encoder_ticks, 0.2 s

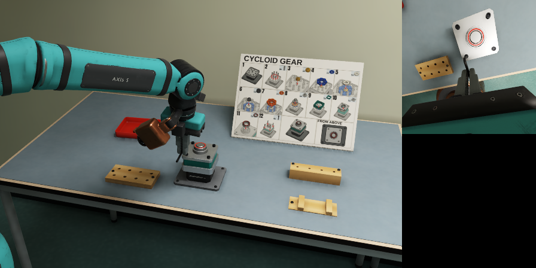R joints 43 -5 114 8 68 144, 477 -351 137, 13 6 -99, -16 -98 -8, 5. Camera -499 -557 749, 86 14 -49, 15 -99 -1
2538,1994,3341,2137,2823,3685,5

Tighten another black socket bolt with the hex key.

2529,1987,3350,2138,2812,3795,0
